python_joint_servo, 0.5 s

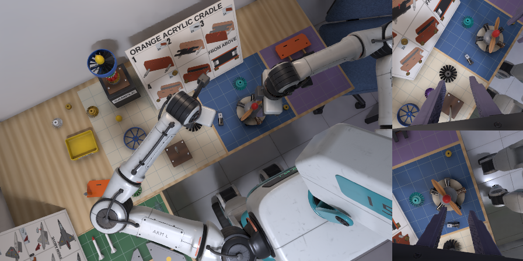R joints 102 26 -90 113 -78 90 25, 364 -60 203, -1 0 -100, -89 46 0, 45. L joints 96 49 -77 114 101 -90 19, 425 146 255, 11 -23 -97, -75 -66 7, 50. Torso joints 372. Base. Camera 228 259 1124, 17 -9 -98, -45 -89 0
right.servo_j([1.784, 0.451, -1.578, 1.972, -1.356, 1.575, 0.433])
right.gripper.move(0.045)
left.servo_j([1.684, 0.858, -1.338, 1.990, 1.765, -1.575, 0.329])
left.gripper.move(0.050)
torso.move(0.372)
base.move(0.000, 0.000, 0.000)

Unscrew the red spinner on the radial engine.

right.servo_j([1.763, 0.491, -1.673, 1.945, -1.415, 1.501, 1.332])
left.servo_j([1.552, 0.924, -1.312, 2.087, 1.729, -1.427, 0.004])
